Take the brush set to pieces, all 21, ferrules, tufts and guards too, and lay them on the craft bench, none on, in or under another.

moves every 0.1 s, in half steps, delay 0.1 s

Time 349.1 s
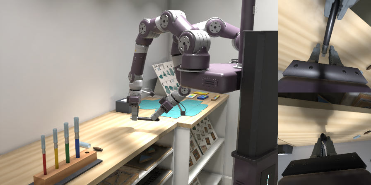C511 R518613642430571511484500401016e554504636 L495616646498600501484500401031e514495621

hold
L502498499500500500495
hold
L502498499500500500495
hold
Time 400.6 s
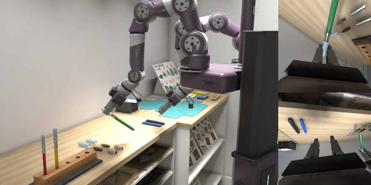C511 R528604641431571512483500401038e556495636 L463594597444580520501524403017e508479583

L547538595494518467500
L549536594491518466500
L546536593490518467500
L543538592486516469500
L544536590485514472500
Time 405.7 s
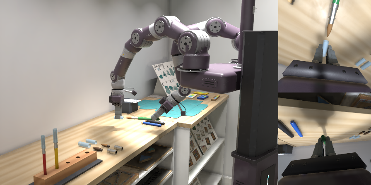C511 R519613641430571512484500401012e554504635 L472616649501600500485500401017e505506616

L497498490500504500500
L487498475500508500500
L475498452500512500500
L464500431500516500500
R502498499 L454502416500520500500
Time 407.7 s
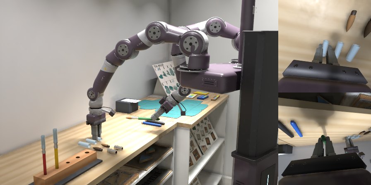C511 R518614641431571512484500401012e554504635 L448631608500600500450500413017e488518591

hold
L504498500500500500514
L503498501500500500511
hold
hold
hold
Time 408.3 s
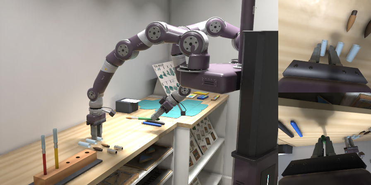C511 R518614641431571512484500401012e554504635 L448631608500600500450500413028e488518591

hold
L504488498
L504478498
L502462499
L504448503
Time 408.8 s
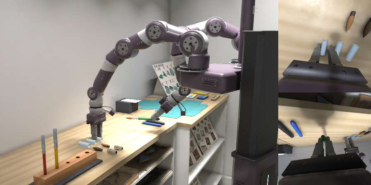C511 R518614641430571512484500401012e554504635 L448628608500600500450500413028e488514591

L508438507500498500500
L517436516500496500500
L529438530499492498500
L544444542499490498500
L557456554499486498500
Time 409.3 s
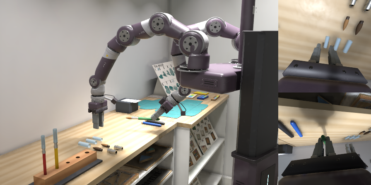C511 R518614641431571512484500401012e554504635 L452613612500600500454500411028e492499595

L567472564499484498500
L572486569502482499500
L575494567502482499500
L574496565501482497500
L572498564499482498500
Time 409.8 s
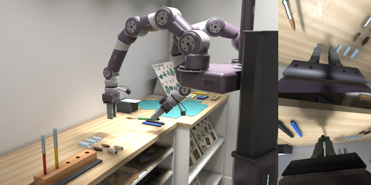C511 R518614641431571512484500401012e554504635 L469608629500600500468500405028e502493606

L569500563500482500500
L563500560502484499500
L553500549502486499500
L539504536502490499500
L524512521
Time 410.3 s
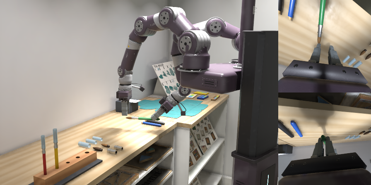C511 R519614641430571512484500401012e554504635 L484608644500600500482500402028e511493615

L512518510502498499500
L504524503
L503526501500500500500
L501520502
L503510501
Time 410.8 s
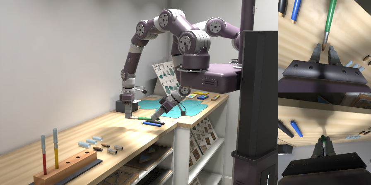C511 R518614641431571512484500401012e554504635 L486614646501600500483500401028e511499617

L502502499
hold
hold
L502498499500500500495
hold
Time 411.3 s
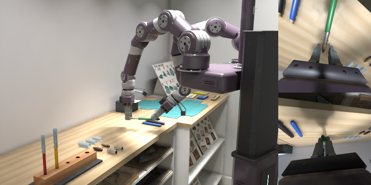C511 R519613641430571512484500401012e554504635 L486615646500600500483500401026e510499617

L503498501500500500495
hold
L504498498500500500495
hold
L504498498500500500496
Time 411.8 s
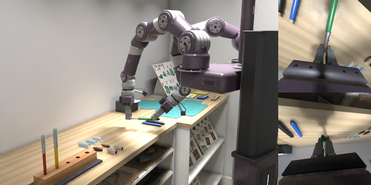C511 R519614641430571511485500401012e554504635 L486615646501600500483500401013e510499617

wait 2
L502498499
L502498499500500500497
L502498499500500500497
L504498498500500500497
L502498499498500501497
L500498500498500501497
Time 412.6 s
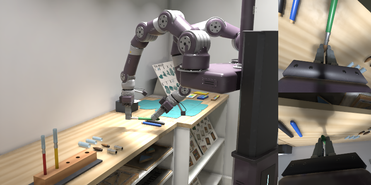C511 R518614641430571511485500401012e554504635 L486615646501600500483500401012e510499617

L498498501501500502497
L496498500501500502497
L496498500500500500497
L491496500500500500497
L489496501500500500497
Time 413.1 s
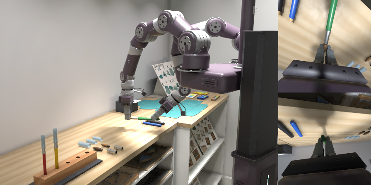C511 R518613641430571511484500401012e554504635 L484615646501600500483500401012e510500617

L487496500500500500497
L485498501500500500505
L488498502
L492498502
hold
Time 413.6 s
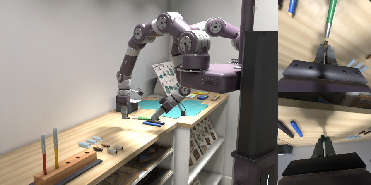C511 R518614641431571512484500401012e554504635 L481615647501600500483500401012e508501616

hold
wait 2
L500498491
Re499500503 L498498479500504500500e499500485
L492498459500510500500
L487498439500514500500
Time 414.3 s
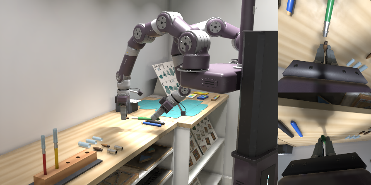C511 R518614641431571511484500401012e554504635 L480615644501600501481501402012e507501613

L480498422498516501500
L478498410498518501500
L475502405498518501500
L474508406499518503500
L474514406499520503500
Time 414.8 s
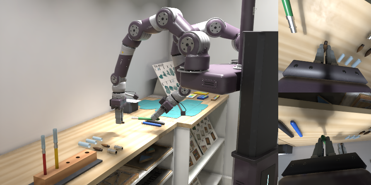C511 R518613641430571511484500401012e554504635 L473616622501600501466501406012e500497601

L475518407498520501500
L475522416498518501500
L479528430498514501500
L488532450498510501500
L492534471
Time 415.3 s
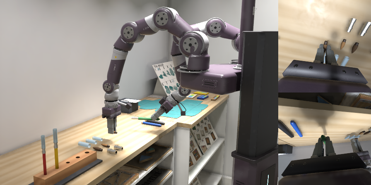C511 R518613641430571512484500401012e554504635 L467622601501600501452501412012e493502589

L497532486
L501526497501502502500
L503520501
L503514501
L504510498
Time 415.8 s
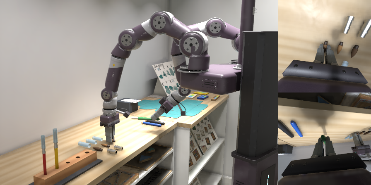C511 R518614641430571512484500401012e554504635 L466630598500600500450500413012e492509588

L504506498
hold
L503498501
hold
hold
L502498499500500500514
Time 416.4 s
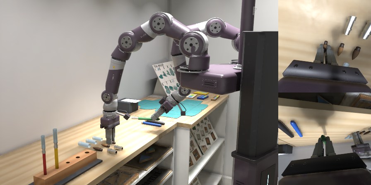C511 R518614641430571512484500401012e554504635 L466632598500600501450500413012e492510588

L502498499500500500512
hold
hold
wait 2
L503488501
L503476501
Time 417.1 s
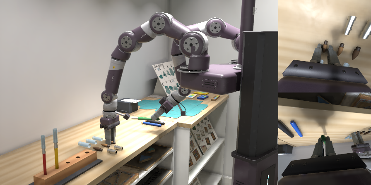C511 R518614641430571512484500401012e554504635 L466631598500600501450501413024e492509588

L504462498
L505450497
L509440504500498500500
L515438515500496500510
L523438535499492498500
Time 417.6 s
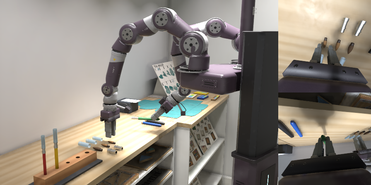C511 R518614641430571512484500401012e554504635 L467620599500600501451500413024e494497588

L532442553499488498500
L544456567500486500500
L554472578500484500500
L557488583499482498500
L556496586501480497500
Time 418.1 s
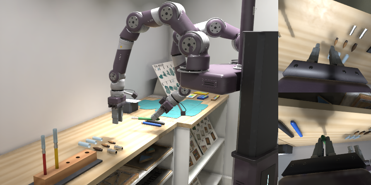C511 R519614641431571512484500401012e554504635 L477608615499600500462500408034e503488600

L556500586502480499500
L553498585502482499500
L553498581502484499500
L552500574502484499500
L543500561502486499500
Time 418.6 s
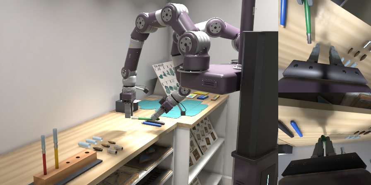C511 R518614641431571512484500401012e554504635 L490608636500600500478500403034e513490613

L532504544502490499500
L517512525
L510520511502498499500
L504524503
L504526498
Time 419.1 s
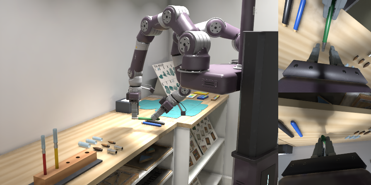C511 R519613641430571512484500401012e554504635 L495612645500600500484500401034e516494617

L504520498
L504512500
hold
hold
L502498499500500500495
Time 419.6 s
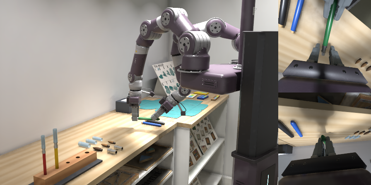C511 R519613641430571512484500401012e554504635 L496616645500600501484501401034e515497618

hold
L502498499500500500495
L502498499500500500495
L502498499500500500495
L502498499500500500495
